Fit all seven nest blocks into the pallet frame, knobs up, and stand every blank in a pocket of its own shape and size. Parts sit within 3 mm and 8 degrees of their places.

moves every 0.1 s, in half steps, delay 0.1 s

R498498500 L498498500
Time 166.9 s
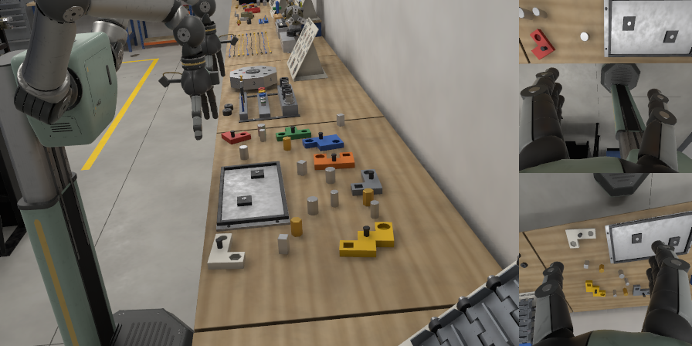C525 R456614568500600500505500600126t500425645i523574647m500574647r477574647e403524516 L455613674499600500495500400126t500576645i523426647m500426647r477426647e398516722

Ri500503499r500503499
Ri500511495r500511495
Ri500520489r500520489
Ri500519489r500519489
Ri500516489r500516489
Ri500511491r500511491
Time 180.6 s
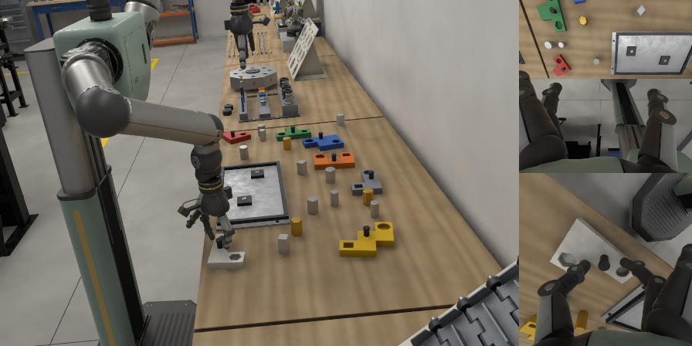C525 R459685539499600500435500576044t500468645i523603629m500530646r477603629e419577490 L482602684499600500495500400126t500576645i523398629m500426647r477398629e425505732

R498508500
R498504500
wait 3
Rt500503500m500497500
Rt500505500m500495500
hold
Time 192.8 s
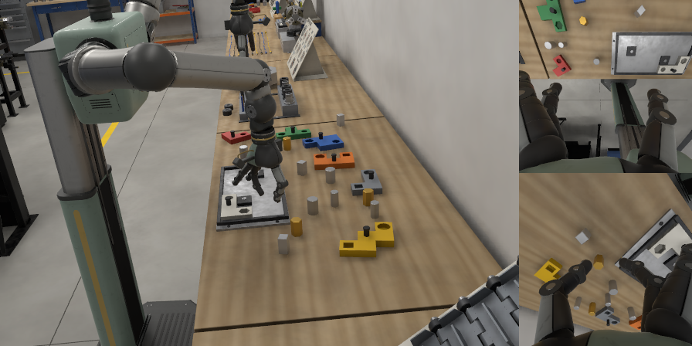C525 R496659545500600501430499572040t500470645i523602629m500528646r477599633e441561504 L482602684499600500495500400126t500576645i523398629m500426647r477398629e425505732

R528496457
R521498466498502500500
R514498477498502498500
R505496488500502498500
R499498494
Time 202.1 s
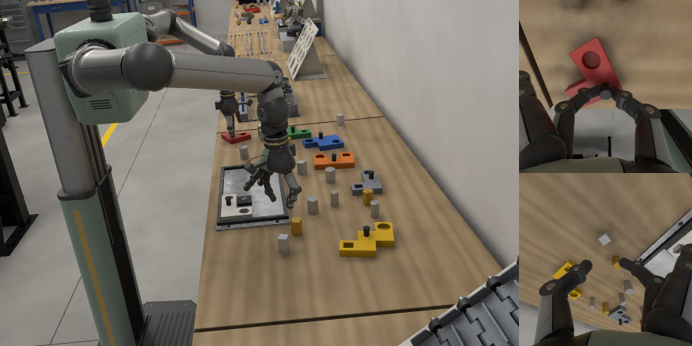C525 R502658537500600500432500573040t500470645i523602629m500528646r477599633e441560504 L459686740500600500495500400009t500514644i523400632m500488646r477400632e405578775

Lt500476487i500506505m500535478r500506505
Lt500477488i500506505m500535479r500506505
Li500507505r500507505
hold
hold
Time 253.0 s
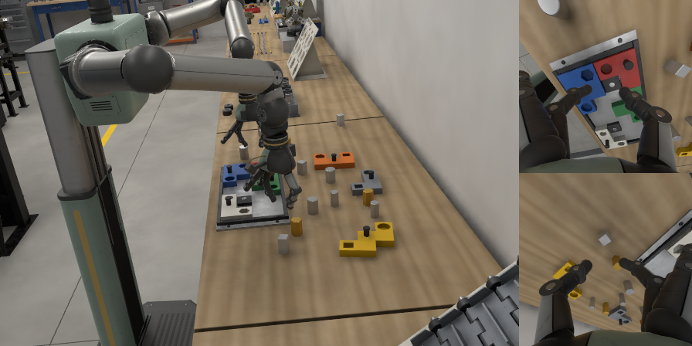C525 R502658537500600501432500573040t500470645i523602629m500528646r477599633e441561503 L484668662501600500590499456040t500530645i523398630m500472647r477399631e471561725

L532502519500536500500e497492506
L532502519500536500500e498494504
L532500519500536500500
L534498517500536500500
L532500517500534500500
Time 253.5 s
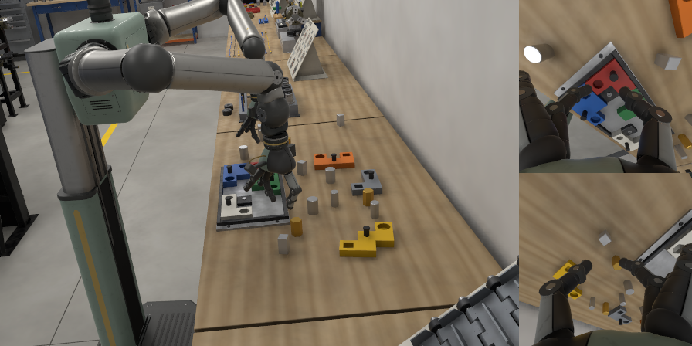C525 R502658537500600501432500573040t500470645i523602629m500528646r477599633e441561503 L494669667500600500569500428040t500530645i523398630m500472647r477399631e470559726

L530498517500534498500
L530498517500536500500
L530498519500536500500
L528500520500536500500
L525500516500536500500
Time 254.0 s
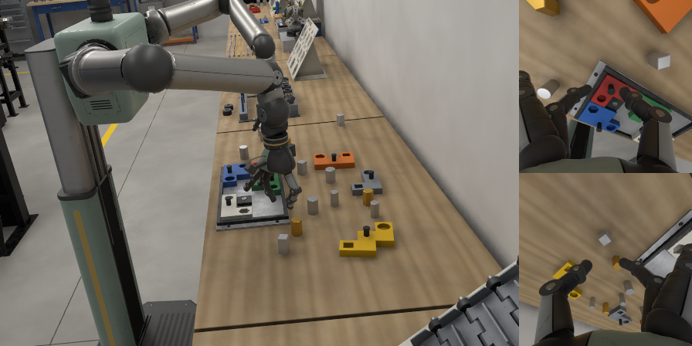C525 R502658537500600501432500573040t500470645i523602629m500528646r477599633e441561503 L502669672500600500542500409040t500530645i523398630m500472647r477399631e470557727

L523500512500536500500
L521498510500536500500
L517498509500536498500e504510498
L515498507500534498500e504510498
L511498507500530500500e503504494
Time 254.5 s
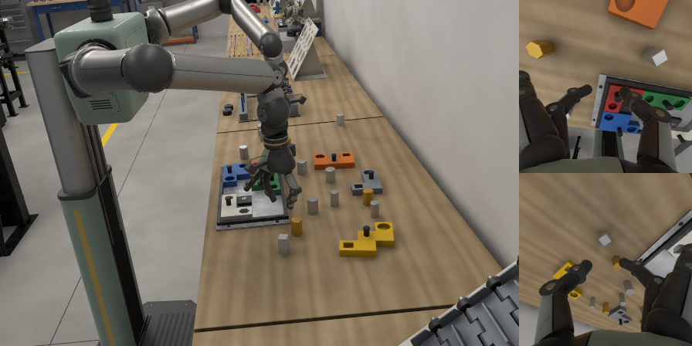C525 R502658537500600501432500573040t500470645i523602629m500528646r477599633e441561503 L508669674500600500509500400040t500530645i523398630m500472647r477399631e470558726

L508498505500526500500e503498490
L504498504500518500500
L500498502500510500500
L498498502500504500500
hold
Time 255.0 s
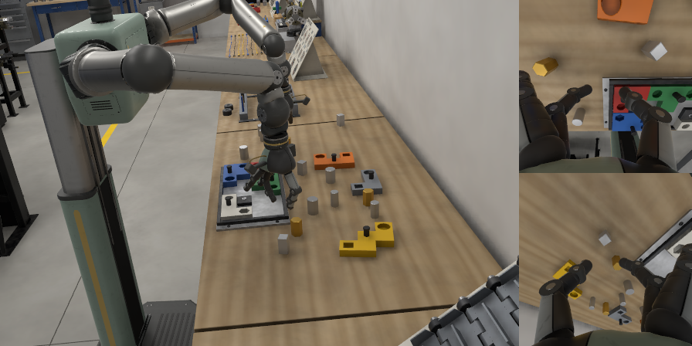C525 R502658537500600501432500573040t500470645i523602629m500528646r477599633e441561503 L510669675499600500494500400040t500530645i523398630m500472647r477399631e471557725

hold
B503501498
B511504493
B522508485
B532511478
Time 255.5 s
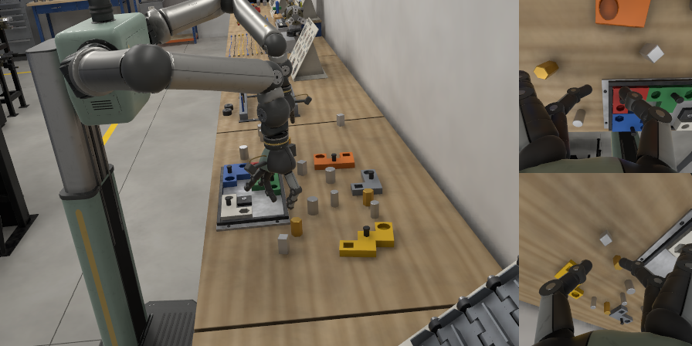C525 R503658535500600501433500575040t500470645i523602629m500528646r477599633e443561504 L514668673500600500492500400040t500530645i523398630m500472647r477399631e477557724

B540514473
B544515471
B544515471
B540513473
B534511477
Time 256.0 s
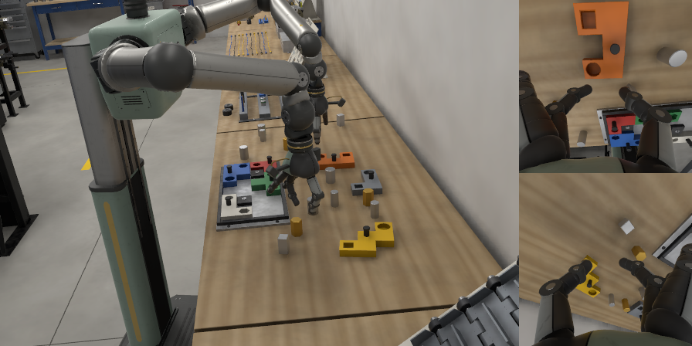C525 R518659528500600500442499581040t500470645i523602629m500528646r477599633e452561503 L543669664499600500481500402040t500530645i523398630m500472647r477399631e510557719

B524508483
B513505490
hold
hold
hold
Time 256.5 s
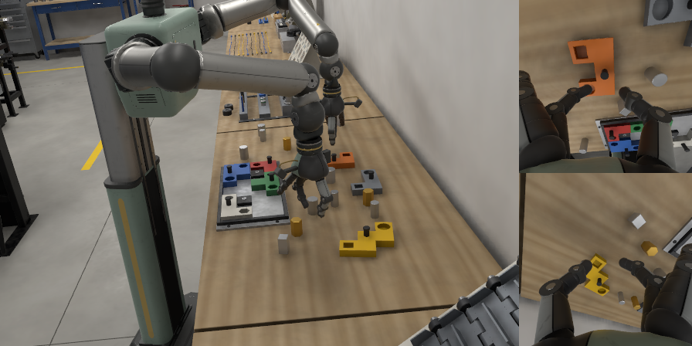C525 R520658525500600501444500583040t500470645i523602629m500528646r477599633e454561502 L550669660499600500478500402040t500530645i523398630m500472647r477399631e519557716

L502500500
hold
hold
hold
hold
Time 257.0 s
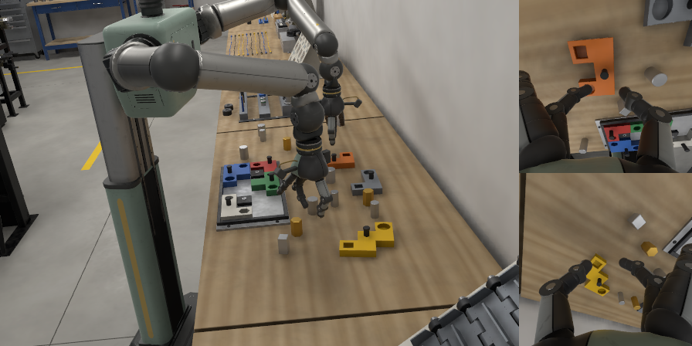C525 R521658525500600501444499583040t500470645i523602629m500528646r477599633e454561502 L550669660499600500478500402040t500530645i523398630m500472647r477399631e519557716

hold
hold
L500506500
L500516500
L500528504
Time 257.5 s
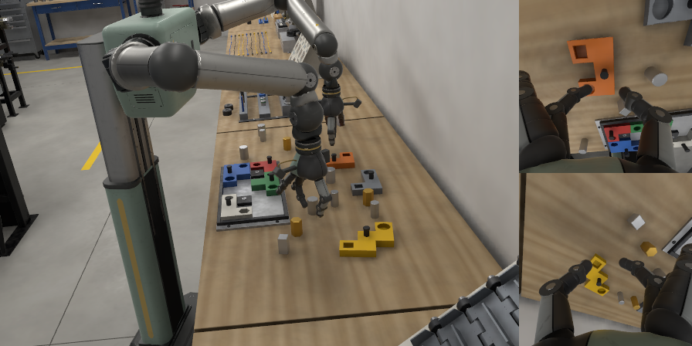C525 R520658525500600501444500583040t500470645i523602629m500528646r477599633e454561502 L550670660499600500478500402040t500530645i523398630m500472647r477399631e520558715

L499536506e508534495
L497540506e506544501
L497540506e506542499
L496542504
L496538500
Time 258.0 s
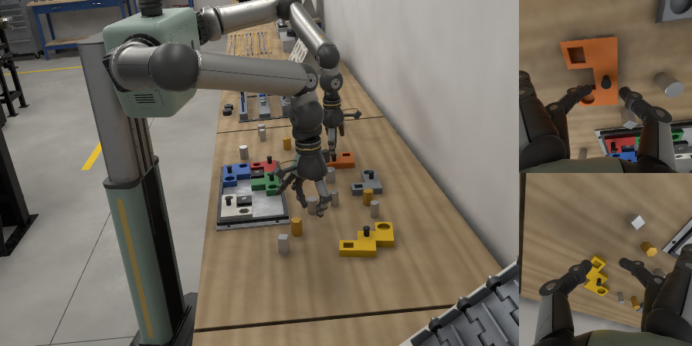C525 R520658525500600501444500583040t500470645i523602629m500528646r477599633e454560502 L550681661499600500478500402040t500530645i523398630m500472647r477399631e521567715

L496532500
L500518502
L498508502
hold
hold
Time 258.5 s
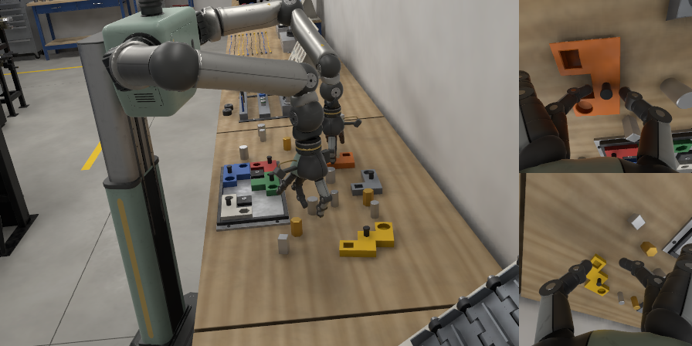C525 R520658525500600501444500583040t500470645i523602629m500528646r477599633e454561502 L550686661499600500478500402040t500530645i523398630m500472647r477399631e522570714

hold
L500500500t500499500m500502500r500498498
L502500500t500496500m500505500
Lm500505500
Lt500496500m500505500
Lt500496500m500505500
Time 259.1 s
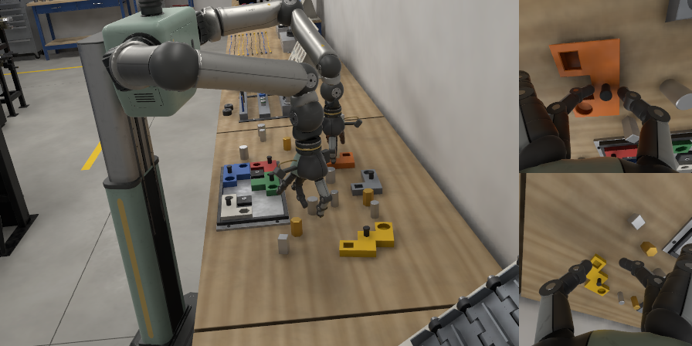C525 R520658525500600501444500583040t500470645i523602629m500528646r477599633e454561502 L550686661499600500478500402032t500526645i523398630m500477647r477400631e522570714

Lt500496500m500505500
Lt500496500m500505500
Lt500496500m500505500
Lt500496500m500505500
Lt500496500m500505500
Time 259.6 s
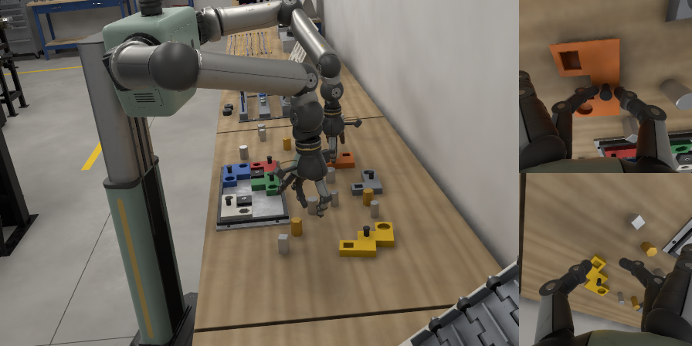C525 R520658525500600501444500583040t500470645i523602629m500528646r477599633e454561502 L550686661499600500478500402019t500521645i523398630m500484647r477400631e522570714

Lt500496500m500505500
Lt500496500m500505500
Lt500496501m500500499
L498500500t500498500m500499499
Lt500492497i500502502m500516494r500499499
Lt500483492i500506505m500530485r500502501
